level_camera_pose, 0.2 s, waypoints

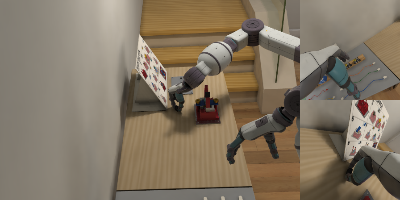R 61 1235 1820, 0 100 0, -59 0 81, 6, tips 21 38 153, 24 75 154, 9 53 89. L 278 908 1030, 0 100 0, 100 0 -2, 119, tips 21 14 152, 30 -130 154, 6 -130 154. Base. Camera 1257, -4 54 84, 100 7 0
R515809705500600500441500581006t500500500i500500500m500500500 L570727508500600500600500498119t500500500i500500500m500500500 B500500500

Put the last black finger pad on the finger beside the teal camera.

R515807705500600500441500581000t502516496i502485495m500500496
